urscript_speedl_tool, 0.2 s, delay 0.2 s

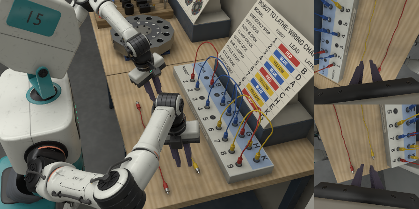R 84 877 652, 20 98 1, 98 -20 -8, 24. L -4 877 964, 22 97 14, -73 25 -64, 23. Base. Camera 973, 0 69 72, 100 0 0

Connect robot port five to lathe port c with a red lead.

speedl(in_tool([-0.039, -0.070, 0.021, 0.10, -0.52, -0.41]), a=5) # right
rq_move(208) # right
speedl(in_tool([-0.072, 0.052, 0.024, -0.15, -0.50, 0.49]), a=5) # left
rq_move(208) # left
set_base([0.000, 0.000, 0.00])
